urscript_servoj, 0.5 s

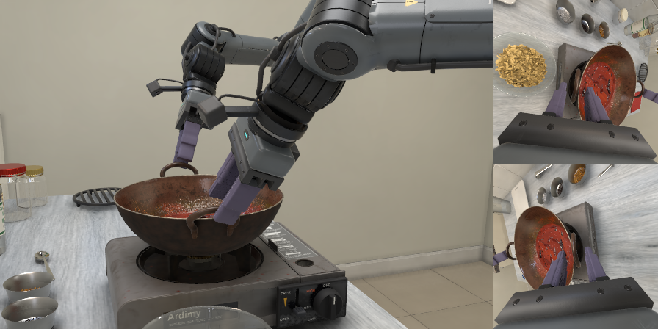R joints 10 41 -20 106 -65 -29 -75, 459 -197 220, 32 45 -83, 3 -88 -47, 36. L joints 24 42 -43 105 -54 -29 -70, 472 124 221, 33 -47 -82, -9 -88 47, 36. Torso joints 611. Base. Camera 652 735 403, -32 -93 -20, -95 32 1
servoj([0.1753, 0.7134, -0.3566, 1.8444, -1.1405, -0.5033, -1.3171]) # right
rq_move(158) # right
servoj([0.4205, 0.7370, -0.7531, 1.8331, -0.9479, -0.5057, -1.2199]) # left
rq_move(159) # left
set_torso([0.611])
set_base([0.000, 0.000, 0.0000])

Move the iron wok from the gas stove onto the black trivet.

servoj([0.1845, 0.6827, -0.3855, 1.7946, -1.0988, -0.5183, -1.3675]) # right
servoj([0.4224, 0.6986, -0.7754, 1.7801, -0.9094, -0.5189, -1.2595]) # left
